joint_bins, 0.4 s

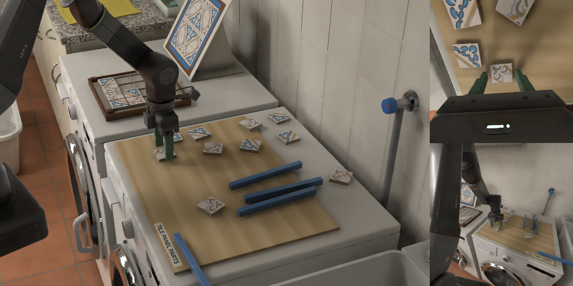R joints 0 45 94 0 41 11, 525 -67 32, 0 0 -100, -19 -98 0, 62. Torso joints 490. Base. Camera -176 -1273 928, 49 69 -54, 81 -59 -1

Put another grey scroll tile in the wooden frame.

128 129 129 127 124 129 93 128 128 128 128
